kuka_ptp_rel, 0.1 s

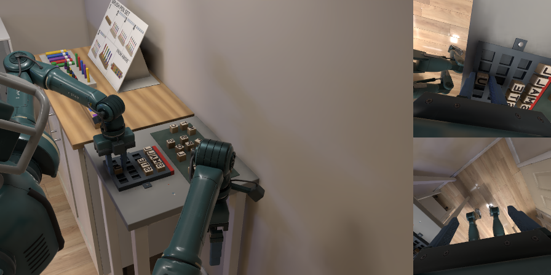R joints 101 18 -72 80 -83 113 -115, 478 -65 169, 0 0 -100, 0 -100 0, 110. L joints 32 111 -32 137 -76 78 -34, 264 370 29, 0 0 -100, 93 36 0, 31. Torso joints 300. Base. Camera 359 -667 837, 14 82 -56, 99 -14 3

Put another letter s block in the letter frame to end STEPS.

L: PTP_REL {A1 0.56, A2 0.32, A3 1.12, A4 -0.19, A5 1.36, A6 1.09, A7 -0.26}
